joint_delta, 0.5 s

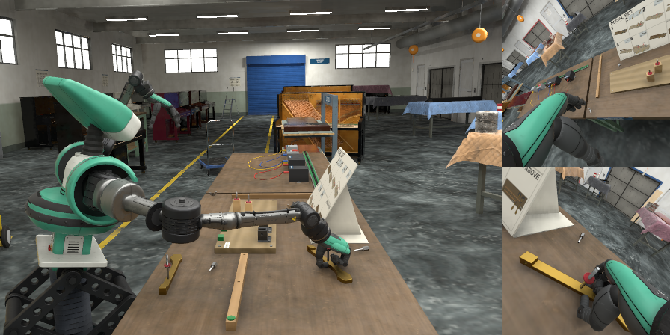R joints 84 67 -73 62 94 -49 2, 641 -501 846, 3 21 -98, 99 -14 0, 6, tips 18 31 106, 18 60 108, 6 44 72, -10 40 64, -21 39 58. L joints 113 70 -41 104 87 -115 29, 419 354 1215, 0 0 -100, -100 0 0, 96, tips 15 12 123, 21 -106 124, 4 -106 125, -13 -107 122, -28 -104 102. Torso joints 180. Base. Camera -117 -1502 1376, 44 88 -18, 89 -45 -2

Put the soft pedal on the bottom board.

R520506508510486473514494t502518490i504481489m500500494r500500494l501501496 L499503501501502501499500 B500500500
